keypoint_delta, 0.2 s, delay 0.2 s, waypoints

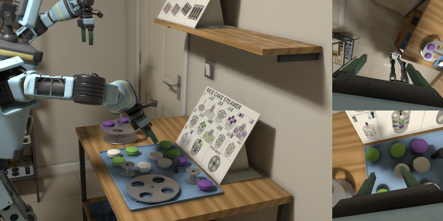R -46 636 1541, 46 86 20, 41 -1 -91, 69. L -409 321 2088, 0 100 0, 48 0 -88, 110. Base. Camera 725, 1 32 95, 100 -2 0

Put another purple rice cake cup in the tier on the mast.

R549504464482502507500502516 L500500500500501500500501500 B500500500
